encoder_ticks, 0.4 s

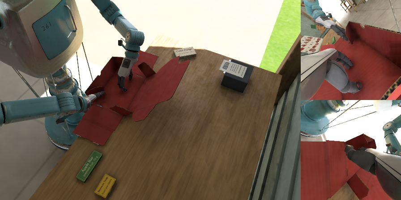R joints 80 57 -110 110 95 -23 -92, 435 -171 826, 56 15 -82, -45 88 -15, 49, tips 62 86 76, 26 143 97, 12 156 99. L joints 31 16 -37 94 54 -76 -52, 430 40 797, 7 -1 -100, -2 100 -1, 55, tips 15 -13 124, 21 -83 125, 4 -84 125. Torso joints 313. Base. Camera 857 -576 1689, -26 52 -81, 90 43 0
2960,2699,798,3295,3124,1786,999,49,62,86,76,26,143,97,12,156,99,2399,2230,1624,3119,2661,1178,1453,55,15,-13,124,21,-83,125,4,-84,125,313,0,0,2048

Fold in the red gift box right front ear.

2965,2671,762,3328,2971,1820,1163,51,62,86,76,27,144,97,-3,160,93,2396,2231,1625,3114,2663,1182,1448,57,15,-11,124,21,-84,125,4,-83,125,312,0,0,2048
